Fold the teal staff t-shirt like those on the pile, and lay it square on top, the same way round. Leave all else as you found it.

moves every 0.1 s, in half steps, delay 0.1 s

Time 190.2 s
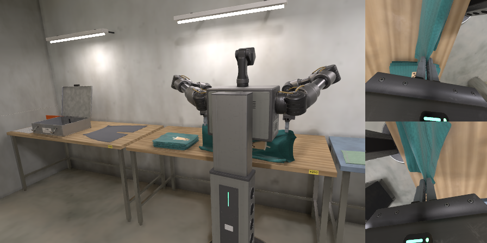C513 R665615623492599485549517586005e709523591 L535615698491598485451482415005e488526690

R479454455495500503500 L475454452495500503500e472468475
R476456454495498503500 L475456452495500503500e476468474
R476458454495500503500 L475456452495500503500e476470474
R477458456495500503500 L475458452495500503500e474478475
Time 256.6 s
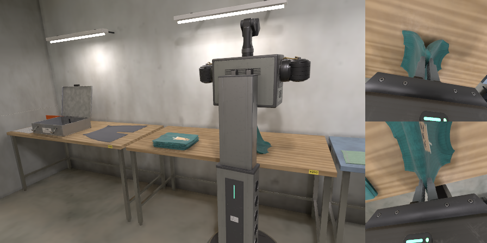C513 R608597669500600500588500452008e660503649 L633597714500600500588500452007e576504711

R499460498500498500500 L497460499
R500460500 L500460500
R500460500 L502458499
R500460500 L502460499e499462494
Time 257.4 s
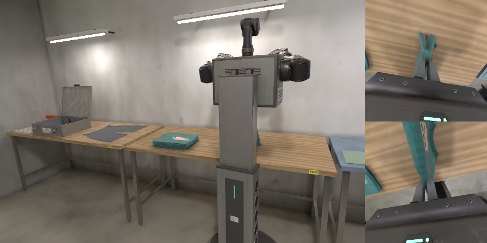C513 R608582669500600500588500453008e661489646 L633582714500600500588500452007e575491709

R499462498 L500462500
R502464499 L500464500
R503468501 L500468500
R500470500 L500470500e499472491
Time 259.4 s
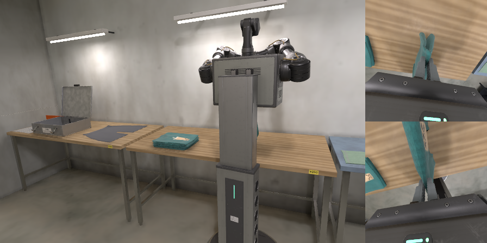C513 R608568669500600500588500453008e661479643 L633568714500600500588500452007e574480706

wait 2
R504498500499498498500 L498498501500498500500
R511498499499494498500 L498496504500494500500
R515496498501490497500 L495496507500488500500
R517496497501486497500 L495494507500486500500
R519496496499484498500 L493496508499484498500
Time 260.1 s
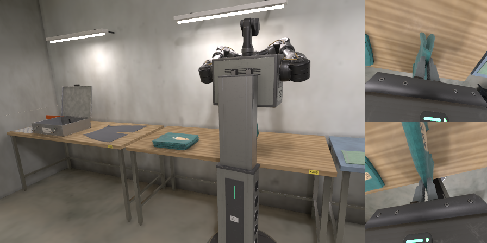C513 R610567669501600500590499457008e662478642 L632567715500600500590500457007e573480706

R520496495499484498500 L493494508499484498500
R521494497499482498500 L492496509499482498500
R524494498499482498500 L492494509499482498500
R527492498499480498500 L492494509499480498500
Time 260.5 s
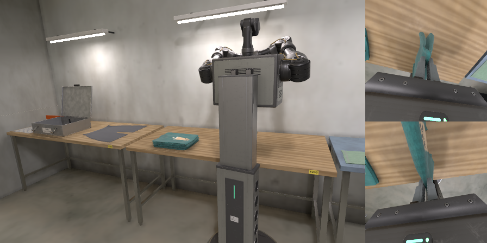C513 R614566668502600499595498468008e665477641 L631566717502600499595498468007e571481708

R527492498499478498500 L491494508499478498500e487488501
R528492500499476498500 L491494508499476498500e489482497
R530494499499476498500 L489492509499476498500
R532494500501476497500 L489490509501476497500
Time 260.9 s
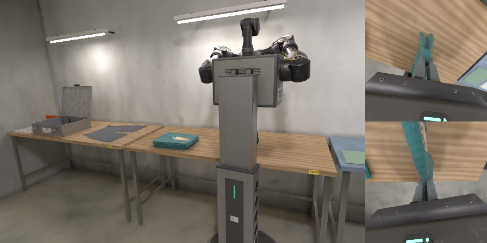C513 R620565668504600499598496482008e668475640 L629565718503600499598497482007e568478708

R533492502501476497500 L488492507501474497500
R534492503501474497500 L488492507501474497500
R533492504499474498500 L487494505499474498500
R535492505499472498500 L487492505499472498500
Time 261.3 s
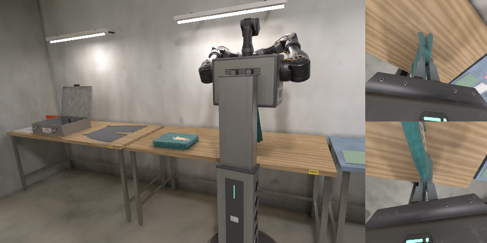C513 R626564669505600500600495499008e672472637 L627564720505600500600495499007e564479709

R536492507500472496500 L488492502501472497500
R536492507500472496500e511480487 L488492502501472497500
R535492510501474497500 L487492501501472497500
R535490510501472497500 L487492501501472497500e484488500
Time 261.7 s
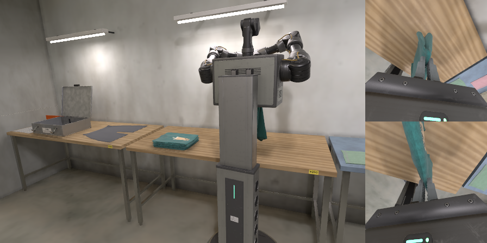C513 R633562670507600501598493518008e675469635 L624562721506600501598493518007e560479711

R536492511501472497500 L487492498501472497500e485478495
R536490511501472497500 L487490498501472497500
R536490514501472497500 L488490495501472497500
R534492515501472497500 L488492495502474499500
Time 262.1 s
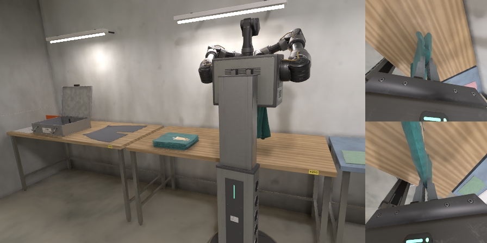C513 R640561673508600503593491536007e678467633 L622561720508600503593491536007e556476710

R531492517501474497500 L490492494500474500500
R530492515502476499500 L491492496501474497500
R530492515502476499500 L492492493501474497500
R530492515502474496500 L491494492502476499500
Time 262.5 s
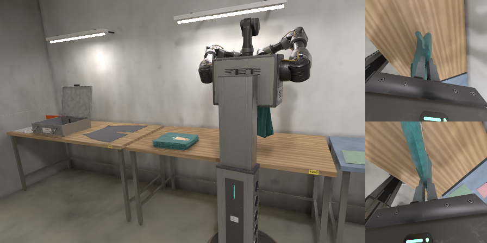C513 R646559676509599505585490552007e680466631 L620560720509599505585490552007e554476711

R528492516502474496500 L492492491502476499500
R526492517502476499500 L495492491501476497500e494484494
R526494517502478499500 L495492491501476497500e496474489
R523494517502480499500 L495494491502478499500e499478489
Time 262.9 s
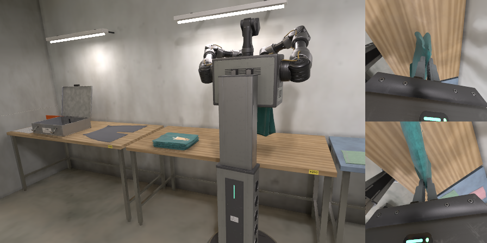C513 R652558680509599508575488565007e682465629 L618558718509599507575488566007e553473710

R521494516502480499500 L495494491502480499500e498490497
R520494514502482499500 L495494491502482499500e499494498
R517494513501482497500 L495494491500484500500
R515496514501484497500 L497496490500484500500
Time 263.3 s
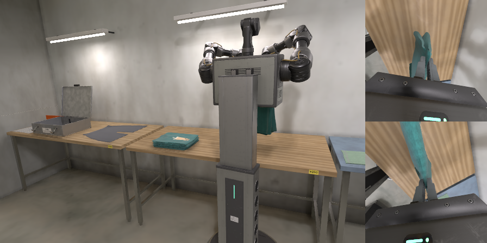C513 R656557683509599510565487575007e683464629 L617557716508599510565487575007e553472709

R512494514502486499500 L498496492502486499500
R513496511502488499500 L499496494502488499500
R511496507502488499500 L499496494500488500500
R507498505
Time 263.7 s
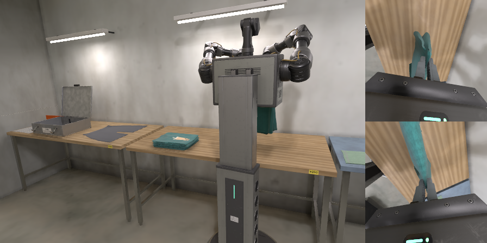C513 R659556685509599511558486580007e683464628 L617557715508599511558486580007e553471709

hold
hold
hold
hold
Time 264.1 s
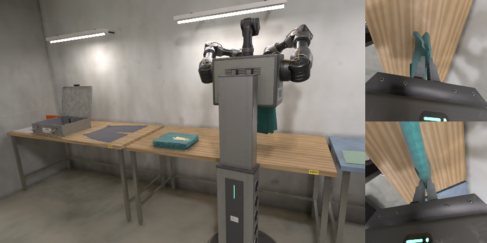C513 R659556686509599512556485582007e684464628 L617556715507599511556487582007e553471709

hold
hold
hold
hold
